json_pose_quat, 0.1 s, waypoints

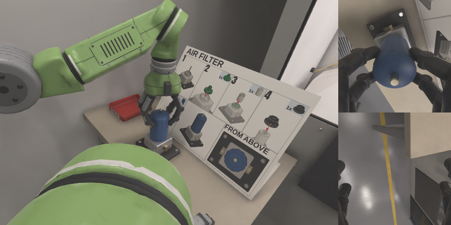R 442 -118 997, 34 8 -94, 92 21 34, 126, tips 18 -74 147, 18 74 147, -18 74 147, -18 -74 147. L 551 216 1003, 0 0 -100, 99 -14 0, 36, tips 19 25 146, 18 -26 146, -18 -25 146, -18 26 146. Base. Camera 360 -178 1338, 40 71 -58, 90 -43 8
{"right": {"position": [0.442, -0.118, 0.997], "rotation": [0.109, 0.614, 0.770, 0.136], "gripper": 0.126, "thumb": [0.018, -0.074, 0.147], "index": [0.018, 0.074, 0.147], "middle": [-0.018, 0.074, 0.147], "ring": [-0.018, -0.074, 0.147]}, "left": {"position": [0.551, 0.216, 1.003], "rotation": [0.001, -0.753, -0.658, 0.002], "gripper": 0.036, "thumb": [0.019, 0.025, 0.146], "index": [0.018, -0.026, 0.146], "middle": [-0.018, -0.025, 0.146], "ring": [-0.018, 0.026, 0.146]}, "base": [0.000, 0.000, 0.000]}

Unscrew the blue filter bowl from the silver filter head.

{"right": {"position": [0.442, -0.117, 0.997]}, "left": {"position": [0.551, 0.216, 1.004], "rotation": [0.002, -0.474, -0.880, -0.002], "gripper": 0.021, "thumb": [0.018, 0.003, 0.138], "index": [0.018, 0.006, 0.132], "middle": [-0.018, 0.006, 0.133], "ring": [-0.018, -0.006, 0.133]}}
